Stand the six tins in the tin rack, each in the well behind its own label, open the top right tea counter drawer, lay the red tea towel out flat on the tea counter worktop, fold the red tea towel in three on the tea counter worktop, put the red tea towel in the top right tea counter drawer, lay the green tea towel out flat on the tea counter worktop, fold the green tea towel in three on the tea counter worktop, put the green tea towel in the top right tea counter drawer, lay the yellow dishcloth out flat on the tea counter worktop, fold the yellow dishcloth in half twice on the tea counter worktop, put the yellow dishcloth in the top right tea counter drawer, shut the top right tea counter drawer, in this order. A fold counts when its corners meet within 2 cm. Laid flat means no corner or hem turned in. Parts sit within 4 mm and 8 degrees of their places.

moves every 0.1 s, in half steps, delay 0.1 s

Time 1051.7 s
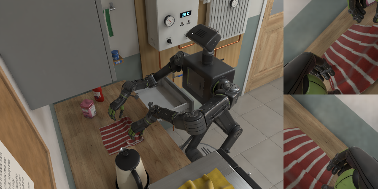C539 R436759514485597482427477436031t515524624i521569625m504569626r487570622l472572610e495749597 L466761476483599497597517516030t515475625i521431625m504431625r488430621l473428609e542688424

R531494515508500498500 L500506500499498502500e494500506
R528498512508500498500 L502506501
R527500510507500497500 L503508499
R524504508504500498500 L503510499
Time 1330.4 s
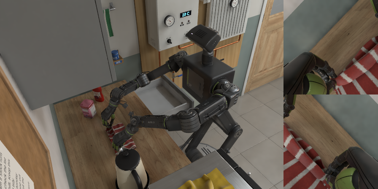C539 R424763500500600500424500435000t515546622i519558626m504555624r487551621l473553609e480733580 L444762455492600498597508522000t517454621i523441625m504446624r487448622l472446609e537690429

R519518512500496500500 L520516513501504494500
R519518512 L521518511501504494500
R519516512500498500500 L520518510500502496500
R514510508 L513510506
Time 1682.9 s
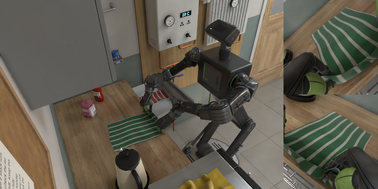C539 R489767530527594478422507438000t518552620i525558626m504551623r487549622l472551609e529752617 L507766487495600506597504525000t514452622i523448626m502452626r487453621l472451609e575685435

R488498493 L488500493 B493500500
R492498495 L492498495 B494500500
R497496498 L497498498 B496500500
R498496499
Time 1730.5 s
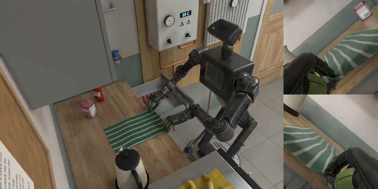C539 R492772539458585467433447448000t517544622i522558626m504557625r487552622l473554610e558758637 L514770494448585487582553521000t516455621i521442626m504445624r487448622l472446609e580718436

Le493492503
Le481472507
Le470454514
L500498500e465446518
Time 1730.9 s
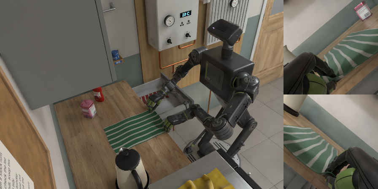C539 R492772539458585467433447448000t516544622i521558626m504557625r487552622l473554610e558758637 L514770494448585487582553521000t516455621i521442626m504445624r487449622l472446609e577712438

Le464444524
Le468450525
hold
hold
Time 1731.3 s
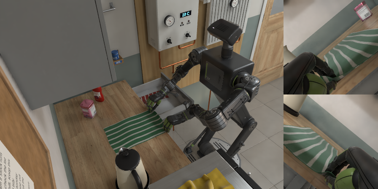C539 R492772539458585467433447448000t516544622i521559626m504557625r487552622l473554610e558758637 L513770494448585487582553521000t516455621i521442626m504445624r487449622l472446609e571703442

hold
hold
R501480498500496500500 L499482497
R499464497500494500500 L498466496501504498500e520492479
R497456498503494499500 L494456494e524486473
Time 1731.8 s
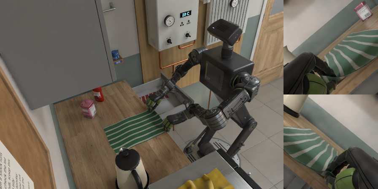C539 R492768539459585466434447446000t516544622i521558626m504557625r487552622l473554610e555756638 L513767494449585487583553520000t516455621i521442626m504445624r487449622l472446609e573702440

R498458496504496498500 L495458492501504498500t502481491i499517493e516474482
R496458495502498497500 L493458496502502497500e506464490
R493456496502498497500e480492497 L493456496502500497500m500505498e507462493
R492456495502498497500e461482490 L493458496500500496500
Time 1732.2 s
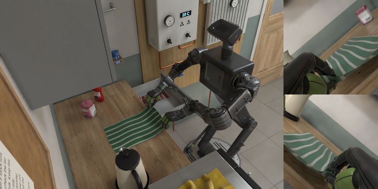C539 R490760538462586467435449444000t516544622i521558626m504557625r487552622l473554610e548753637 L511758493451586489584551519000t517454622i522442626m504445624r487449622l472446609e575695437

R493458493502500497500e454478490 L492460495500500496500l500501500
R494460494505500496500 L492460495501500494500r500501500
R496456495 L494456494m501504498
R496458495502500497500 L496458495502500497500
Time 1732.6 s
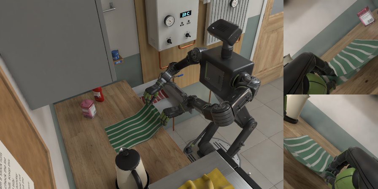C539 R488751537464588469433453442000t516544622i521558626m504557625r487552622l473554610e539749635 L509750492454588489586547519000t517454622i522442626m504446624r487449622l472447609e577688436

R496458495502500497500 L496458495502500497500e509464501
R496456495504500498500 L495456497500500496500
R495456497504500498500 L495458497500500496500
R495458497503500495500 L495458497501500494500
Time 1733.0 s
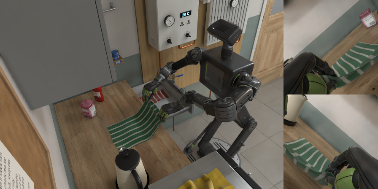C539 R487743536466590471432456441000t516544622i521558626m504557625r487552622l473554610e532745631 L508741491457590490587544520000t517454622i522442626m504446624r487450622l472447609e580681435

R498458496503500495500 L496458495
R499456497504500498500 L498456496502500497500
R499458497504500498500 L498456496502500497500e512464503
R499458497 L499456497500500496500e511464505
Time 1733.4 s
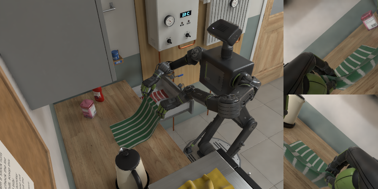C539 R486734536469591473431459440000t516544622i521558626m504557625r487552622l473554610e526741627 L507732491460591491589541520000t517454622i522442626m504446624r487450622l472447609e582674435

R499458497501500498500 L500458500500500496500e511472502
R501458498502500497500 L501458498e512478500
R501456498 L499458497501500498500e513476501
R501456498501500498500 L499458497
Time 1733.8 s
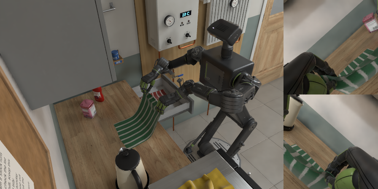C539 R485725535471592474430461440000t516544622i521558626m504557625r487552622l473554610e520737623 L506724490462592492590539520000t517454622i522442626m504446624r487450622l472447609e585668435

R501458498503500499500 L501456498499500497500
R503456499503500499500 L503456499500500496500
R503458499502500497500 L502458501
R503458499 L500458500501500498500
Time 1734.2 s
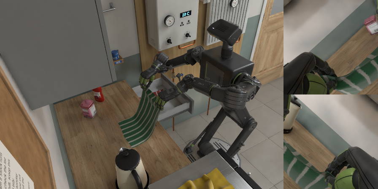C539 R485717535472593476429463439000t516544622i521558626m504557625r487552622l473554610e515731618 L506715490464593492591536521000t517454622i522442626m504446624r487450622l472447609e588664436

R501460498501500498500 L501460498501500498500
R502472501 L503474499e507484504
hold
hold
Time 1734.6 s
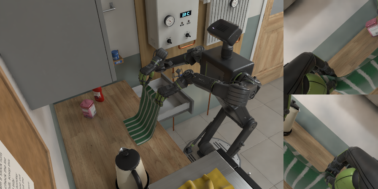C539 R485711535473593477429464439000t516544622i521558626m504557625r487552622l473554610e513728616 L506710490465593492591536521000t517454622i522442626m504446624r487450622l472447609e589661437

hold
L503498499
hold
hold
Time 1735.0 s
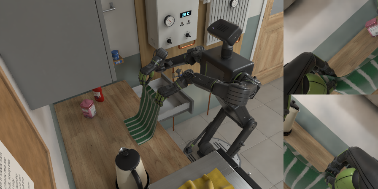C539 R485711535473593476429464439000t516544622i521558626m504557625r487552622l473554610e513728616 L506710490465593492591536521000t517454622i522442626m504446624r487450622l472447609e589661436

R503498499
hold
hold
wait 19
R486498492499500502500 L486498492499500502500
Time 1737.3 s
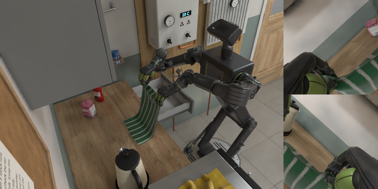C539 R485711535473593476429464439000t516544622i521558626m504557625r487552622l473554610e513728616 L506710490465593492591536521000t517454622i522442626m504446624r487450622l472447609e589661436

R470498484498500503500 L471500482498500503500
R462500481497500505500 L466502479499500506500
R464502482497500505500 L466502479499500506500
R468502483497500505500 L468504480499500506500
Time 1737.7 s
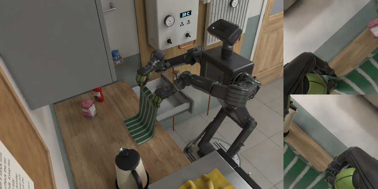C539 R478712532471592475430461440000t516544622i521558626m504557625r487552622l473554610e513729614 L499710487463592492590538520000t517454622i522442626m504446624r487450622l472447609e587664436

R470502484497500505500 L471504482499500506500e490512501
R472504485497500505500 L473504483499500506500e492510502
R472504485497500505500 L473506483499500506500e490512501
R472506485495502504500 L473508483499500506500
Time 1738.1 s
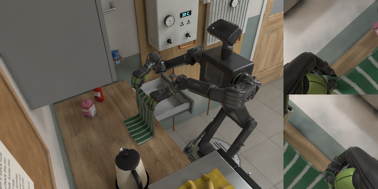C539 R471713529468591473431458441000t516544622i521558626m504557625r487552622l473554610e513730612 L492712483459591490589542520000t517454622i522442626m504446624r487450622l472447609e585666436

R473508486495500504500 L475510484
R475514487498500503500 L476516485500500504500
R475516487498500503500 L476516485499500506500
R477522488497500505500 L478522486
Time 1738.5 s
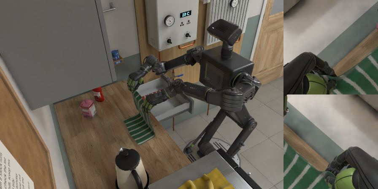C539 R464716525466589471432455442000t516544622i521558626m504557625r487552622l473554610e513732610 L486715480456589490587545519000t517454622i522442626m504446624r487450622l472447609e583670436

R479526489 L478526486500500504500
R479530489498500503500 L479530489500500504500
R479530489497500505500 L481532488500500504500e486524503
R481534488 L481534488500500504500e486524503
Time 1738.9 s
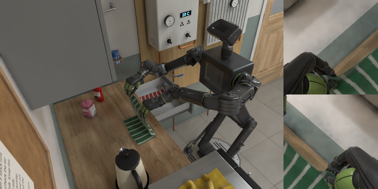C539 R459722523463588469434452442000t516544622i521558626m504557625r487552622l473554610e515736610 L480721477454588490586547519000t517454622i522442626m504446624r487450622l472447609e580675436

R485534490496502502500 L485534490500500504500e487528501
R490520494 L492520495
R499506497499500502500 L499506497499500502500
L503496499
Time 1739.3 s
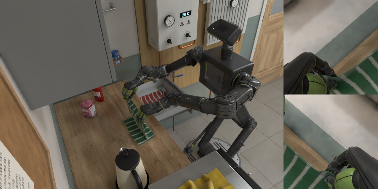C539 R455728521462587468434450444000t516544622i521558626m504557625r487552622l473554610e517738609 L477727475452587489585549519000t517454622i522442626m504446624r487450622l472447609e579679437

hold
R502498501
hold
hold
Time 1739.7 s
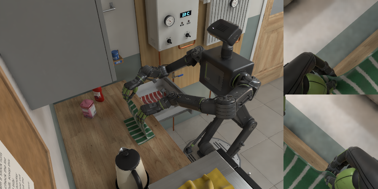C539 R456728521462587468434450444000t516544622i521558626m504557625r487552622l473554610e517738609 L477727475451587489585550519000t517454622i522442626m504446624r487450622l472447609e579679437

L501498498
hold
hold
hold
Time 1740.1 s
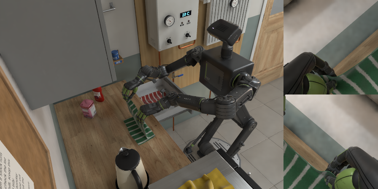C539 R456728521462587468434450444000t516544622i521558626m504557625r487552622l473554610e517738609 L477727475451587489585550519000t517454622i522442626m504446624r487450622l472447609e579679437

hold
R497508498 L497508498
R490518494 L492520495
R488524493 L488526493
R488524493 L488524493
R489522495 L490524494
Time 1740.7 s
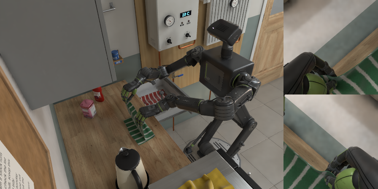C539 R453732520462587468434450444000t516544622i521558626m504557625r487552622l473554610e517740608 L474731474452587489585550519000t517454622i522442626m504446624r487450622l472447609e577683437

R489522495 L490522496
R490522494 L492522495
R490524494 L492524495e491512506
R492526495 L490526494
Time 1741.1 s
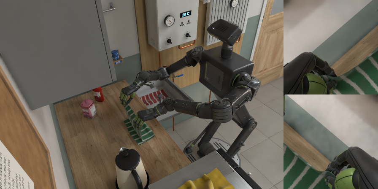C539 R450738519462587468434450444000t516544622i521558626m504557625r487552622l473554610e518742607 L471737473452587489585550519000t517454622i522442626m504446624r487450622l472447609e575686438

R492526495 L490526494
R490526494501500498500 L490526494
R488526493 L490526494501502498500
R488526493 L490528494
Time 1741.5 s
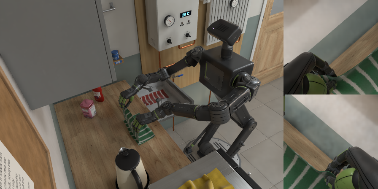C539 R447744517463587468434451443000t516544622i521558626m504557625r487552622l473554610e519743606 L468743472452587489585549519000t517454622i522442626m504446624r487450622l472447609e573691439

R490526494501500498500 L490528494499500497500
R492526495 L492526495
R493524496 L494524494
R495524497501500498500 L496524495501500498500e493516507
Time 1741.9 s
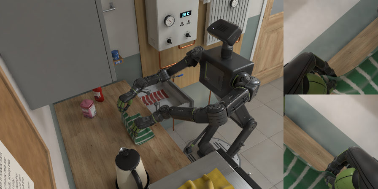C539 R445751516464588469433452443000t516544622i521558626m504557625r487552622l473554610e520744604 L466750470453588489586548519000t517454622i522442626m504446624r487450622l472447609e571695441

R498522496 L498522496e492508509
R503518499503500499500 L503518499501500498500
R510516504504500498500 L510514504500500496500
R520510510505502496500 L521512508500500496500
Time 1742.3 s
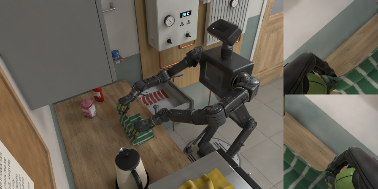C539 R444756516465589470433454442000t516544622i521558626m504557625r487552622l473554610e520745604 L465754470455589490587546519000t517454622i522442626m504446624r487450622l472447609e570696442

R528510512 L528512512500500496500
R529510514502500497500 L529512514501500494500
R529512514503498495500 L529510514501500494500
R528510512506500494500 L528510512501500494500
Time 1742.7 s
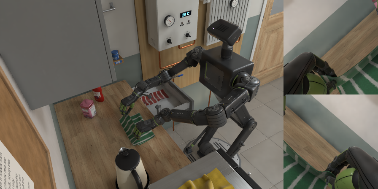C539 R449758518467590472431457442000t516544622i521558626m504557625r487552622l473554610e523747607 L470758473459591491588542519000t517455622i522442626m504446624r487450622l472447609e572697440

R526510511506500494500 L526510511501500494500
R526508511505500496500 L526508511501500494500
R526508511503500495500e502502504 L527508510501500494500e500492500
R528508512504500493500e503498514 L528508512503500492500
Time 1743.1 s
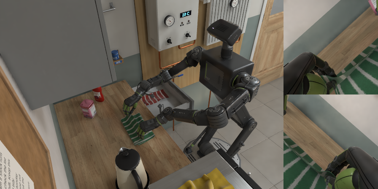C539 R455761521471592475430462440000t516544622i521558626m504557625r487552622l473554610e524748610 L476760476463592492590538520000t517455622i522442626m504446624r487450622l472447609e573696439

R528508512506500494500 L528508512503500492500
R526508511506500494500 L528508512501500491500
R526508511506500494500 L526508511500500493500
R526508511506500494500 L526508511501500494500
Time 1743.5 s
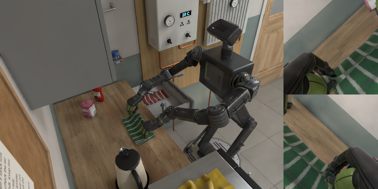C539 R460763524475594479428467439000t516544622i521558626m504557625r487552622l473554610e525748613 L481762478468594493592533520000t517455622i522442626m504446624r487450622l472447609e573695439

R524506510503500495500 L526508511503500492500
R515502507502500497500 L516502508
hold
R503498499
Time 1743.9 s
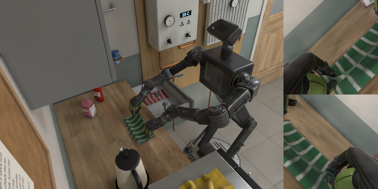C539 R464765526478596481427471438000t516544622i521558626m504557625r487552622l473554610e526748615 L485764480472596494594529520000t517455622i522442626m504446624r487450622l472447609e573695439

R503498499 L501498498
hold
R506498501501500498500 L504500500501500498500
R507500504505498496500 L506500501501500494500
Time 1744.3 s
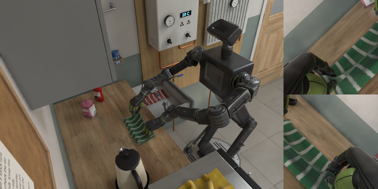C539 R464765526478596481427471438000t516544622i521558626m504557625r487552622l473554610e526748615 L485764480472596494594529520000t517455622i522442626m504446624r487450622l472447609e573695439

R507500504506498494500 L505500503501500494500
R506500501506500494500 L505500503501502494500
R506500501505500496500 L505500503501502494500
R508500503503498495500 L506500501500500493500
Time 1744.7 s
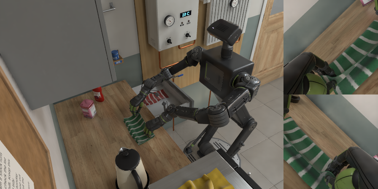C539 R465766527482597485426476437000t516544622i521558626m504557625r487552622l473554610e525747614 L486765481476597495595524520000t517455622i522442626m504446624r487450622l472447609e573694439

R510500504504498493500 L506500501501500491500
R508500503506498494500 L506500501503500492500
R508500503506498494500 L506500501501500494500
R508500503505500496500 L506500501501500494500
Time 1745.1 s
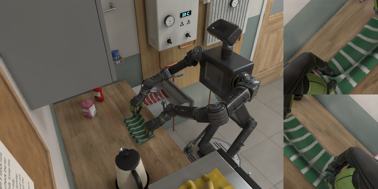C539 R467766527487598488426482435000t516544622i521558626m504557625r487552622l473554610e524746614 L487765481482598496596518520000t517455622i522442626m504446624r487450622l472447609e572692440

hold
hold
hold
hold
R505496503t502518491i499485494 L506498501t501483492i498516494r500499500l500499500
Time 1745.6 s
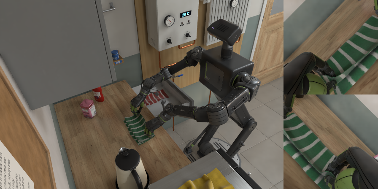C539 R467767528488599490426484435000t516544622i521558626m504557625r487552622l473554610e524746614 L487766482484599497597516520000t517455622i522442626m504446624r487450622l472447609e572692440

R508498505t500506497i500492497m500499499r500505500l499505500 L511498502t499495498i498507497m500499500r500494500l500495500e499494502
R510498506t499492501i500501499m500504500r500508499l500508500 L513498501t498509502i498498499m500493501r500489500l500491500
R509498508t499487503i500505500m500506501r500511500l500508500 L513498501t498514503i499496500m500492502r500491500l500493500
R507498507t499482502i500511500m500510500r501510500l500510500 L512500500t498521503i500490500m500487501r500490500l500492500
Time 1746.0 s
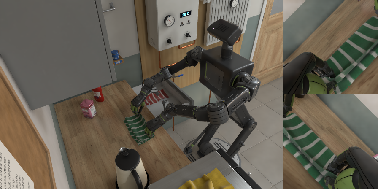C539 R469767529488599490426484435008t515537623i521559625m504561625r487560621l473561610e524746615 L489766482484599497597516520006t516462623i521441625m504440625r487440622l472440609e573691440

R508498505t500490501i500507500m500506500 L511500502t499511501i500494500m500494500r500495500l500493500
R510498504t500491500i500508500m500507500r500508500l500509500 L511500502t500510500i500491500m500492500r500491500l500490500
R510498506l500506500 L513498501t500503500i500496500m500497500r500495500
R510498506t500492500i500507500m500508500r500508500l500508500 L512498503t500508500i500492500m500492500r500491500l500490500
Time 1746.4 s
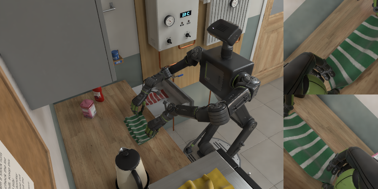C539 R470767530488599490426484435031t515524624i521570625m504570625r488570622l473572610e525746617 L491766482484599497597516520030t515476624i521431625m504431625r487431622l472429609e573691439

R510498506t500495500m500505500 L512498503t500504500i500496500m500496500r500495500l500495500
R510498506t500492500i500507500m500508500r500508500l500508500 L511498502t500508500i500492500m500491500r500491500l500491500
R508498505 L511498502i500494500m500494500
R505498503 L509498501
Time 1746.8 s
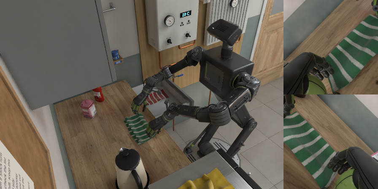C539 R472767532488599490426484435048t515516624i521578625m504578625r488579622l473581610e526747618 L493766483484599497597516520046t515484625i521422625m504422625r487421622l472419610e574691438

hold
R503492499i500501500 L503492499
R503484499 L501484498
R503474499 L501474498
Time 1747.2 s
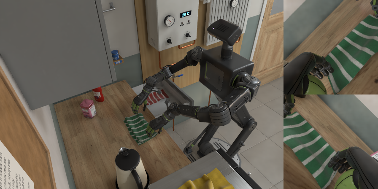C539 R472766532488599490426484435050t515514624i521579625m504580625r487580622l473582610e526746618 L494765483484599497597516520049t514485625i521421625m504421625r487420622l472418609e574691438

R503466499 L503466499
R503456499 L502458501e504468500
R503454502 L502456501
R503470502 L503470502
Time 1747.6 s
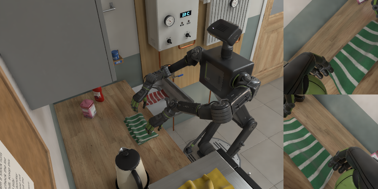C539 R472757532488599490426484435051t515514624i521579625m504580625r487580622l473582610e523743618 L493757483484599497597516520049t514485625i521421625m504421625r487420622l472418609e575685438

R503488499 L503488499
hold
hold
hold
